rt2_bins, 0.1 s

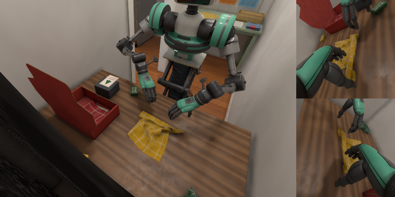R 459 -29 98, 3 4 -100, 51 86 5, 86, tips 15 -4 125, 21 97 126, 4 97 126, -12 96 122, -28 98 106. L 501 181 98, 3 -4 -100, -50 86 -5, 84, tips 15 3 125, 21 -97 126, 4 -97 126, -13 -97 122, -28 -96 106. Base. Camera 1019 267 694, -63 -34 -70, -51 86 4

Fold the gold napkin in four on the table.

0 132 130 127 127 129 137 0 128 128 128 128 128 128 128 128 128 128 128 128 128 128 128 141 125 127 128 129 119 4 128 128 128 128 128 128 128 128 128 128 128 128 128 128 128 128 128 128
